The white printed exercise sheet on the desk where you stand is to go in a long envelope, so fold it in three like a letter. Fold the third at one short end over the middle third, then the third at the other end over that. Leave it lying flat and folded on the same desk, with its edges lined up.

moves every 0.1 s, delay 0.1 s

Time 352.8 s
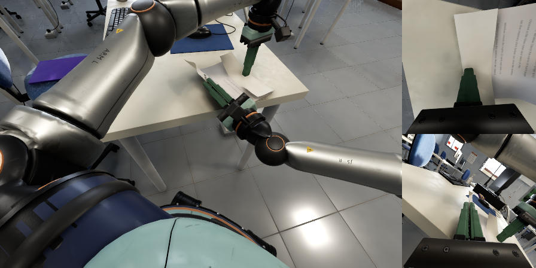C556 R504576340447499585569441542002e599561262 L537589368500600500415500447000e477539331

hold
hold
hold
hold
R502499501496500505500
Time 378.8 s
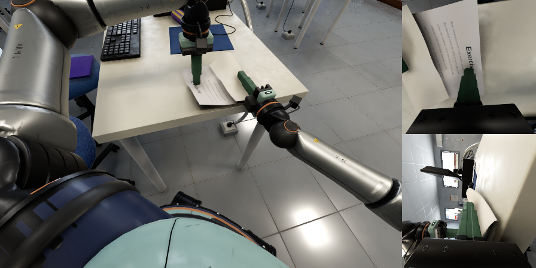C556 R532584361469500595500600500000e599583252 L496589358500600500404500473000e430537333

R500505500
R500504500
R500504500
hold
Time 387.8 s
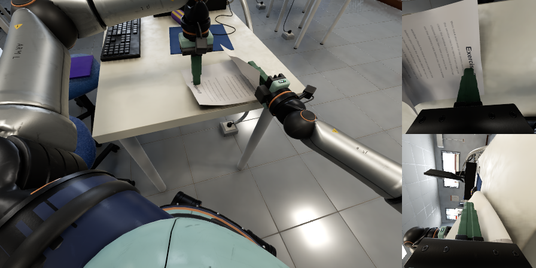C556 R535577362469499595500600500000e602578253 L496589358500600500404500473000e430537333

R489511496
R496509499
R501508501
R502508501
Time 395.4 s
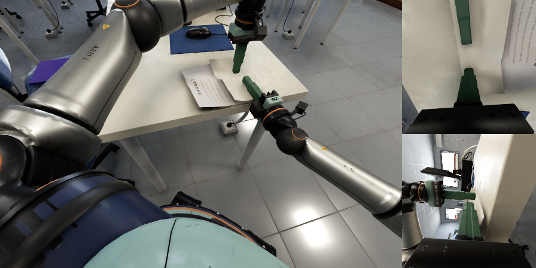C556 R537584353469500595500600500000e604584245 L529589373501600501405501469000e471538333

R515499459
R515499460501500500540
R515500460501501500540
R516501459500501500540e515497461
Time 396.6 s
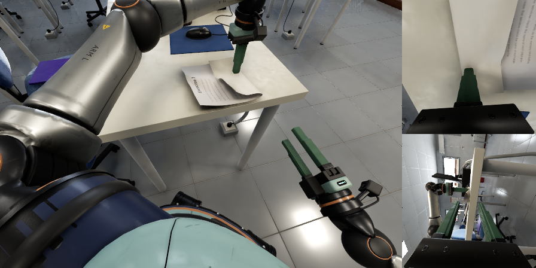C556 R557590306473499596500600501046e618580194 L529590373500600501405501469000e470538333

hold
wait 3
R501500501
hold
R501500501
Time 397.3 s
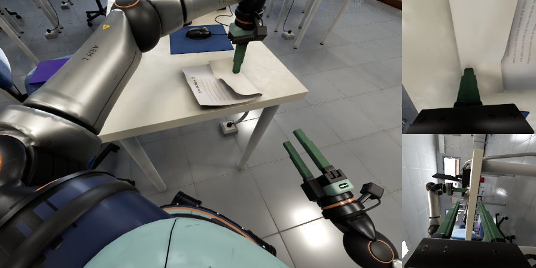C556 R558590306473499596500600501046e618580194 L529590373500600501405501469000e470538333

R500500501
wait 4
L500503500
hold
hold
hold
L503503497
L508503490
L513503483499501500500
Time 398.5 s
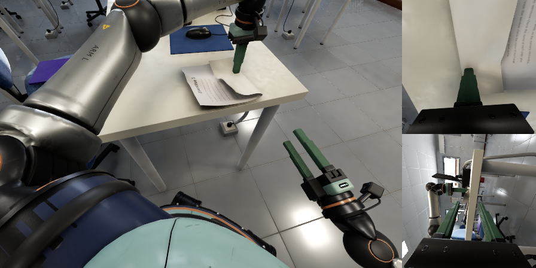C556 R558590306473499596500600501046e618580194 L530590372500600501405501469000e471538333

L515503479499502500500
L516503478
L517503477
L517503477500502500500
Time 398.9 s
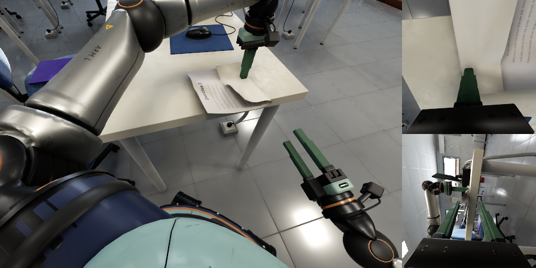C556 R558590306473499596500600501046e618580194 L536589363500600500404500470000e474538332

L517503477
L517503478499501500500
L515503480499501500500
L510502486
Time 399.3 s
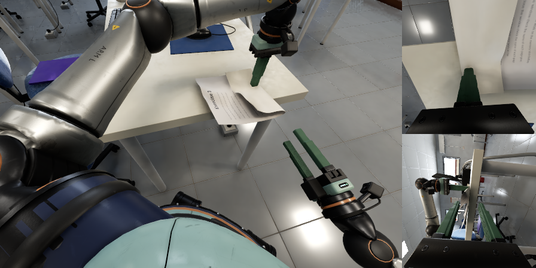C556 R558590306473499596500600501046e618580194 L543589354500600500404500472000e478538331

L505502493
hold
hold
R497492513499500501500
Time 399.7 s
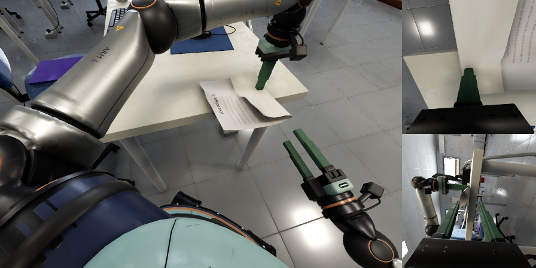C556 R558590306473499596500600501046e618580194 L545589352500600500404500473000e478537330

R493485527
R490491537499500500500
R488500542 L500503499
R488504543
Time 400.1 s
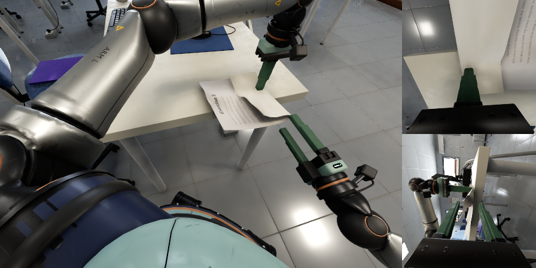C556 R554586319473500596499600500046e617583211 L545589352500600500404500473000e478538331

R489505540
R491506532
R494505523
R497502512
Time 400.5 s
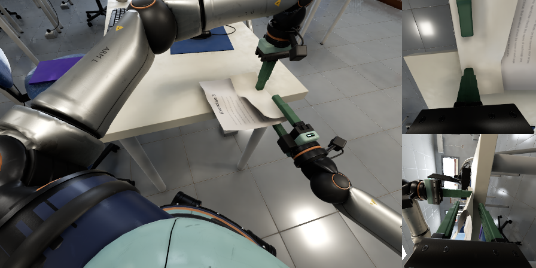C556 R550588335473500596499600500046e613587225 L545589351500600500404500472000e478538331

hold
R500501500
hold
hold
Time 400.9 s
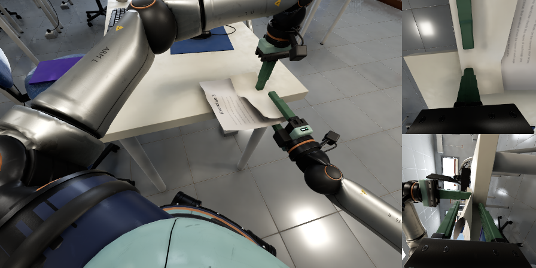C556 R549589337473500596500600500046e612587226 L545589351500600500404500473000e478538331

hold
hold
R500501499
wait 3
R500500500500500500460
R500500500500500500460
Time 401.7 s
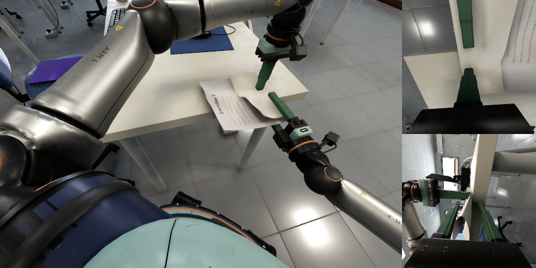C556 R549589336473500596499600500045e612587225 L545589351500600500404500472000e478538331

R500500500500500500460
R501500500500500500464
Re501497502
hold
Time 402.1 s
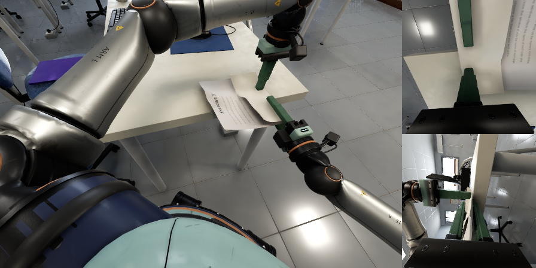C556 R549589336473500596499600500009e613586226 L545589352500600500404500473000e478538331

hold
L501502500
hold
hold
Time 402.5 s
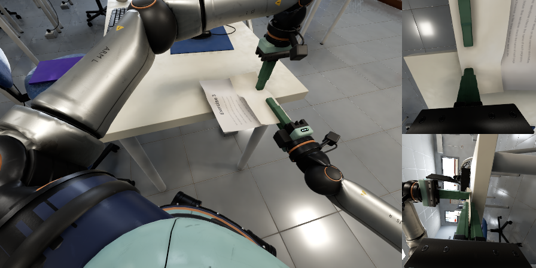C556 R549589336473500596500600500002e613586226 L545589351500600500404500473000e478537330

L500503500
hold
L500502500
hold
L500495500
L500481500
R500500500 L496469498
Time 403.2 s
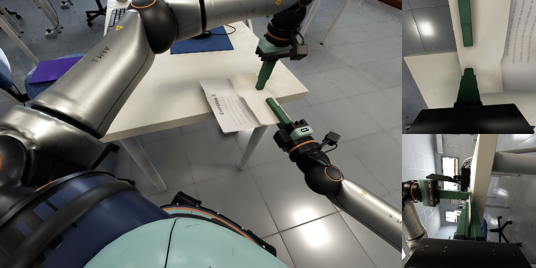C556 R549589336473500596500600500002e613586226 L545587351500600500404500473000e479536330

L485467495
L472473491
L462485487
L456495485
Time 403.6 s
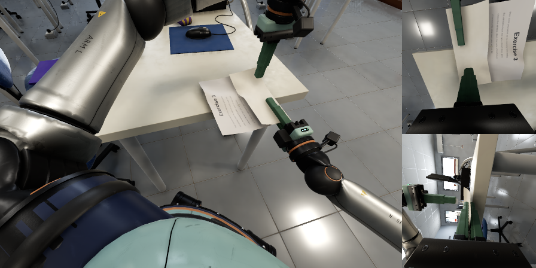C556 R549589336473500596499600500002e613586226 L537575348500600500404500473000e467530332

L454499485499500501500
L454499485
L454501484
L459508486
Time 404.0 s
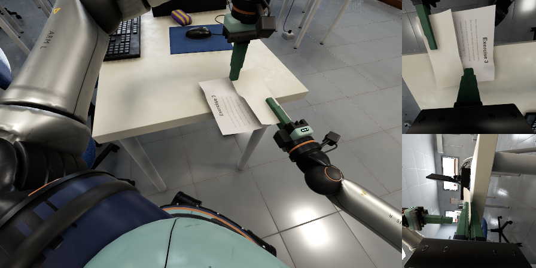C556 R549589336473500596499600500002e613586226 L516574342500600501404500473000e446532335

L470524490499501500500
L483535494
L492533497
L498522499
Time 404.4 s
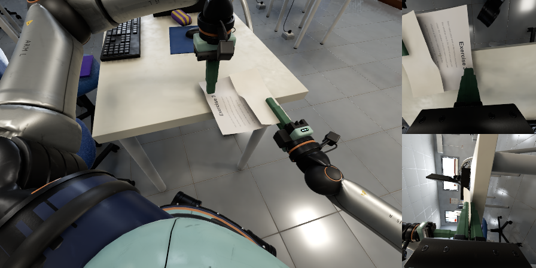C556 R549589336473500596500600500002e613586226 L505585338500600500404500474000e436538334

L500511500
hold
hold
hold
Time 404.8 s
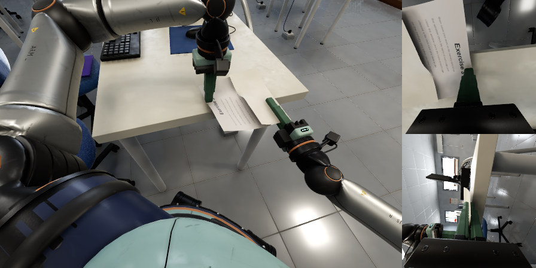C556 R549589336473500596500600500002e613586226 L505589338500600500404500473000e436540335

hold
L500502499
L500503499
L500504500
hold
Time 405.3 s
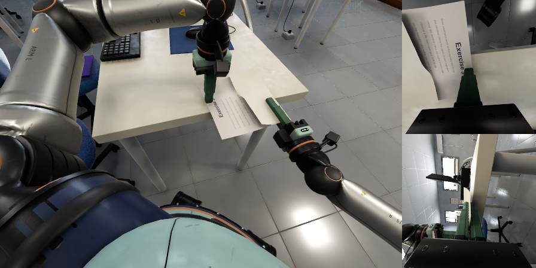C556 R549589336473500596499600500002e613586226 L505589337500600500404500474000e436540335

L500504500
hold
hold
R500497500501500496500
R499493500502500492500
